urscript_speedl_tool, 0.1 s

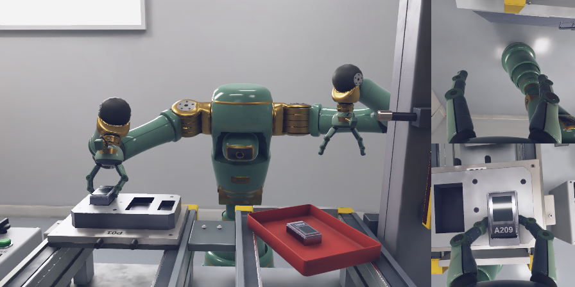R -217 252 720, -3 86 -51, -100 0 5, 30, tips 0 -20 96, 0 21 97. L 303 205 894, 0 100 0, -100 0 5, 83, tips 0 50 96, 0 -49 97. Camera 1215, 0 20 98, 100 0 0

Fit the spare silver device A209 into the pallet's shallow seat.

speedl(in_tool([-0.005, 0.004, 0.010, 0.00, 0.00, 0.00]), a=5) # right
rq_move(209) # right
set_thumb([0.000, 0.000, 0.000]) # right
set_index([0.000, 0.000, 0.000]) # right
speedl(in_tool([0.000, 0.000, 0.000, 0.00, 0.00, 0.00]), a=5) # left
rq_move(0) # left
set_thumb([0.000, 0.000, 0.000]) # left
set_index([0.000, 0.000, 0.000]) # left
